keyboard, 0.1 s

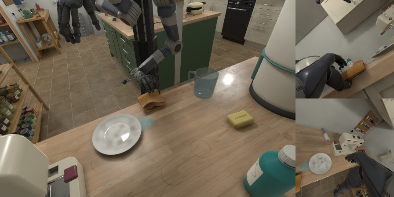R -208 121 495, 0 100 0, -33 0 -94, 96, tips 15 -12 123, 21 106 124, 4 106 125, -13 107 122, -28 104 102. L -36 461 577, 36 43 -83, -17 90 39, 48, tips 15 -16 125, 23 -79 125, 6 -79 125, -10 -40 66, -22 -39 59. Camera 487, -7 65 76, 99 10 0

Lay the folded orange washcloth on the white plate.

L> r1 x8 index 0 1 0 middle 0 1 0
